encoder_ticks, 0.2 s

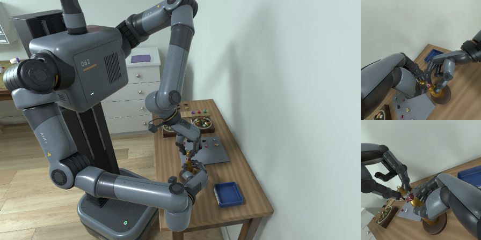R joints 22 17 -12 75 99 -83 -4, 501 -26 839, -66 70 -26, 73 69 0, 16, tips 16 29 124, 25 60 124, 6 61 124, -14 43 57. L joints 118 27 -117 101 -105 60 -60, 491 -23 901, 0 0 -100, -96 -27 0, 9, tips 17 -32 124, 24 -57 125, 6 -58 125, -13 -40 66. Torso joints 644. Base. Camera 709 -512 1441, -37 72 -59, 89 45 0
2303,2246,1908,2901,3179,1106,1999,16,16,29,124,25,60,124,6,61,124,-14,43,57,3385,2358,721,3202,849,2732,1364,9,17,-32,124,24,-57,125,6,-58,125,-13,-40,66,644,0,0,2048

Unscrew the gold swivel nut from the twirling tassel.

2302,2245,1908,2901,3179,1106,1998,1,18,59,112,24,47,119,6,43,114,-13,43,57,3354,2291,747,3091,978,2885,1505,0,18,-50,119,24,-53,123,6,-50,122,-13,-40,63,644,0,0,2048
